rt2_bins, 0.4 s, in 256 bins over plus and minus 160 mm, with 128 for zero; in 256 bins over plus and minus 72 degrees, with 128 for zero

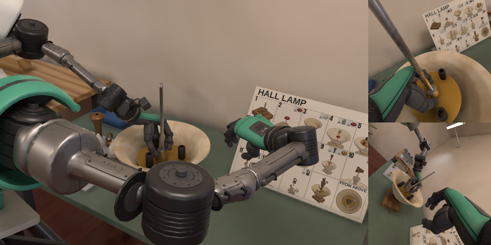R 490 -340 992, 34 47 -81, 0 87 50, 28, tips 15 25 124, 24 68 125, 6 69 125, -10 40 66, -21 39 60. L 491 -65 868, 2 -33 -94, -100 -7 0, 36, tips 15 -21 124, 23 -72 126, 6 -72 125, -10 -40 63, -21 -38 57. Base. Camera -200 -813 1504, 64 61 -47, 69 -72 1

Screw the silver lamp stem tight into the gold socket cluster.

0 128 128 128 128 128 128 179 128 128 128 128 128 128 128 128 128 128 128 128 128 128 128 127 128 128 128 128 175 161 128 128 128 128 128 128 128 128 128 128 128 130 128 128 128 128 128 128
